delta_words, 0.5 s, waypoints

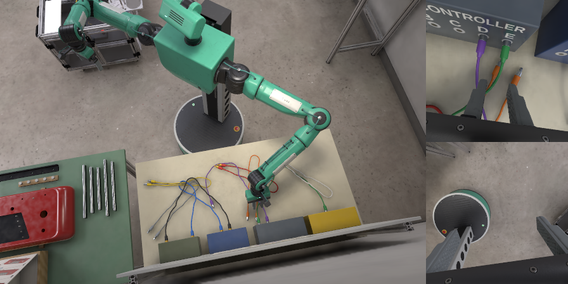R -642 1170 858, 0 100 0, -85 0 53, 110. L 183 1435 187, 9 90 -43, -98 -1 -22, 29. Base. Camera 1546, -3 94 35, 100 3 0

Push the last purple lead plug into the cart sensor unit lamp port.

R left 1 near 1 L left 124 down 1 away 42 ccw 6 B500500500
